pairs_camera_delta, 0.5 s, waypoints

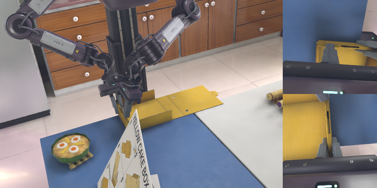R -90 67 1330, 27 96 0, -93 27 -25, 11. L -55 76 1233, -15 89 44, -35 -46 81, 0. Base. Camera 1534, -9 -85 -53

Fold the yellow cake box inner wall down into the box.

R: position x=+0 y=+0 z=+0 rotation rx=+0.3 ry=-0.1 rz=+0.0 grip=-1 | L: position x=+0 y=+6 z=+3 grip=+1 | base forward=+0 left=+0 turn_left=+0.0
